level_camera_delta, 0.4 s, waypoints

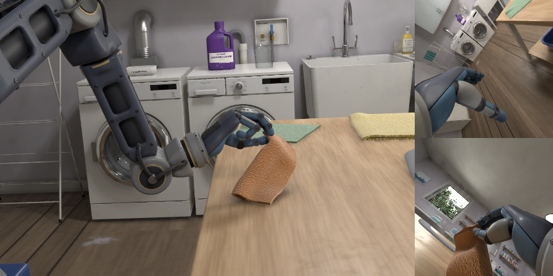R 91 219 972, 93 33 16, 33 -94 1, 3, tips 16 32 103, 20 48 105, 5 47 104, -9 36 47. L -370 103 961, 0 100 0, -7 0 -100, 81, tips 13 10 103, 18 -89 104, 3 -89 105, -11 -90 102. Camera 318, -1 22 98, 100 6 0

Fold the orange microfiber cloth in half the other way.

R503498498501499498497t498508497i499495498m500497499r500500500 L500500500500500500500
